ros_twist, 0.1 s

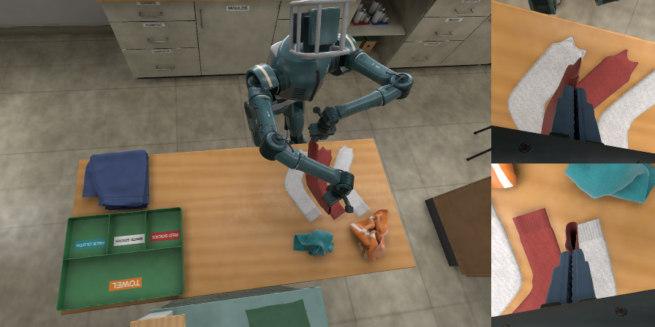R 602 -155 192, 17 0 -99, 2 -100 0, 2. L 309 -34 194, 0 1 -100, 37 93 1, 2. Base. Camera 634 -703 1323, -30 25 -92, 48 87 8

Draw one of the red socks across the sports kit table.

right_twist: {linear: {x: 0.000, y: 0.000, z: 0.000}, angular: {x: 0.00, y: 0.00, z: 0.00}}
right_gripper: {position: 0.000}
left_twist: {linear: {x: 0.000, y: 0.000, z: 0.000}, angular: {x: 0.00, y: 0.00, z: 0.00}}
left_gripper: {position: 0.000}
cmd_vel: {linear: {x: 0.002, y: 0.004}, angular: {z: 0.00}}
